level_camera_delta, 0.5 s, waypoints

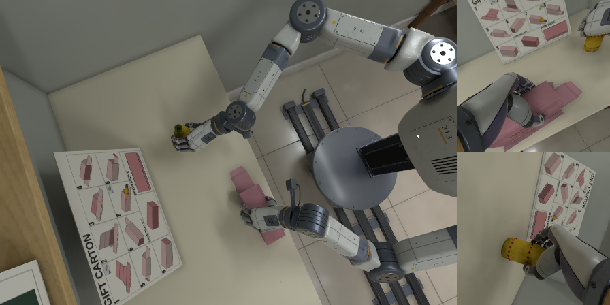R -148 919 212, -73 57 37, -45 0 -89, 49, tips 15 15 124, 21 79 125, 4 79 125, -13 74 121, -27 76 109. L 88 926 -12, -12 94 32, 94 0 34, 64, tips 16 -9 125, 21 -92 128, 3 -85 125, -12 -86 122, -28 -88 109. Camera 989, 0 99 16, 100 0 0

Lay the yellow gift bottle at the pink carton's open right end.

R502472499490503491484t501525495i499485498m500491499r500496500l500498500 L500500500500500500485t499488499i500500500m500512498r500501500l500501500
